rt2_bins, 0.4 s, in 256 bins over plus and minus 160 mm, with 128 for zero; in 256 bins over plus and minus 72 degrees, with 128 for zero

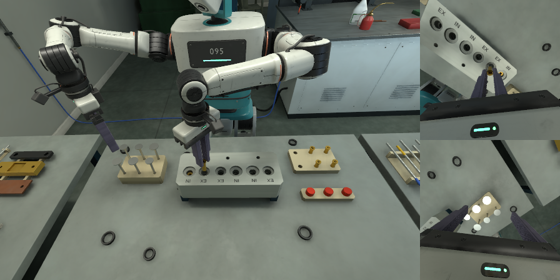R 419 -356 227, 0 0 -100, -71 -71 0, 128. L 468 -32 178, -1 0 -100, 78 -63 -1, 17. Base. Camera 861 58 664, -70 -11 -71, -9 99 -7

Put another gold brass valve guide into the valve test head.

0 128 128 128 128 128 128 0 129 127 126 128 128 128 254 128 128 128
